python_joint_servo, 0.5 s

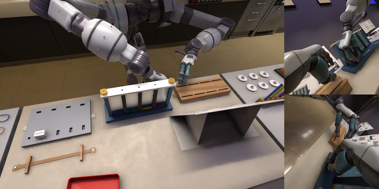R joints -11 135 37 115 129 -29 -46, 689 -154 28, 17 -8 -98, 18 98 -5, 1, tips 23 46 152, 31 61 152, 5 72 154. L joints 109 56 -80 131 12 -35 70, 697 -2 77, 51 -46 -73, -54 49 -68, 31, tips 21 -32 153, 30 -83 155, 6 -84 155. Torso joints 285. Camera 1136 -459 669, -57 27 -78, 40 91 2
right.servo_j([-0.186, 2.350, 0.647, 2.000, 2.251, -0.512, -0.803])
right.gripper.move(0.001)
right.move_thumb(0.023, 0.046, 0.152)
right.move_index(0.031, 0.061, 0.152)
right.move_middle(0.005, 0.072, 0.154)
left.servo_j([1.898, 0.971, -1.398, 2.289, 0.211, -0.610, 1.223])
left.gripper.move(0.031)
left.move_thumb(0.021, -0.032, 0.153)
left.move_index(0.030, -0.083, 0.155)
left.move_middle(0.006, -0.084, 0.155)
torso.move(0.285)

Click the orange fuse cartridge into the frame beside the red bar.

right.servo_j([-0.176, 2.355, 0.642, 1.996, 2.275, -0.526, -0.817])
right.gripper.move(0.000)
right.move_thumb(0.022, 0.051, 0.151)
right.move_index(0.029, 0.064, 0.153)
right.move_middle(0.006, 0.068, 0.153)
left.servo_j([1.901, 0.971, -1.398, 2.289, 0.214, -0.610, 1.222])
left.move_middle(0.006, -0.083, 0.155)
